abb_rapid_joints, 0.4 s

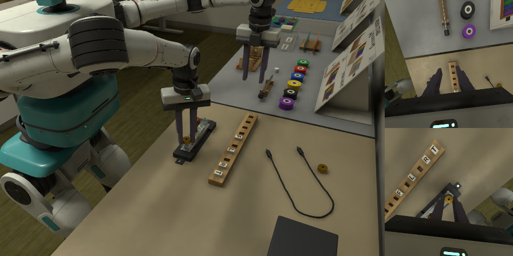R joints 111 -1 -114 94 -69 65 143, 381 57 57, 0 1 -100, -84 -54 0, 25. L joints 97 52 -85 84 93 -101 -61, 515 331 156, 0 0 -100, 100 -7 0, 44. Torso joints 255. Base. Camera 661 -628 613, -29 77 -57, 94 35 0
T_ROB_R: MoveAbsJ [110.8,-0.7,-114.1,94.0,-68.9,65.5,143.3], vmax, fine, tool0;
T_ROB_R: g_MoveTo 24.7;
T_ROB_L: MoveAbsJ [97.1,51.5,-85.0,83.6,93.1,-101.0,-61.3], vmax, fine, tool0;
T_ROB_L: g_MoveTo 44.2;
Set_torso [255.0];
Set_base [0.0,0.0,0.0];

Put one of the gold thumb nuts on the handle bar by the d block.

T_ROB_R: g_MoveTo 39.2;
